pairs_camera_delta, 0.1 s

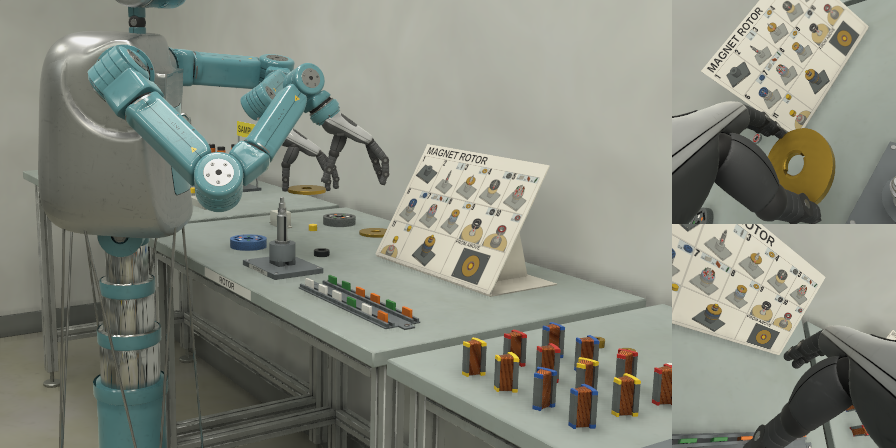R 37 -96 2029, -1 98 20, 100 0 2, 96, tips 15 -12 123, 21 106 124, 4 106 125. L -72 -90 2292, -1 98 18, -99 2 -17, 95, tips 16 -1 124, 22 -99 124, 4 -122 122. Base. Camera 551, 1 -98 -20

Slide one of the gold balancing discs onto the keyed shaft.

R: position x=+0 y=+1 z=+0 rotation rx=+0.1 ry=+0.0 rz=+0.0 | L: position x=-28 y=-6 z=-45 rotation rx=-0.4 ry=-7.8 rz=-1.6 grip=-15 thumb thumb_x=+1 thumb_y=-12 thumb_z=+0 index index_x=-1 index_y=+16 index_z=+2 middle middle_x=+0 middle_y=+0 middle_z=+0 | base forward=+0 left=+0 turn_left=+0.0
